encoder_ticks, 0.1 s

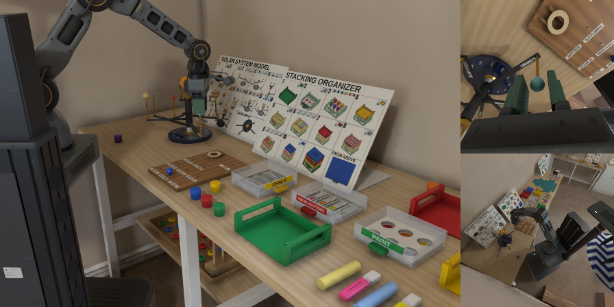R joints 64 30 97 0 53 29, 272 -428 923, 0 0 -100, -100 4 0, 31. Torso joints 469. Base. Camera -1048 -607 1285, 93 6 -37, 5 -100 -2
2773,2390,3154,2049,2648,2376,31,469,0,0,2048

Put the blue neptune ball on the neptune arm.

2772,2376,3152,2049,2663,2376,31,469,0,0,2048
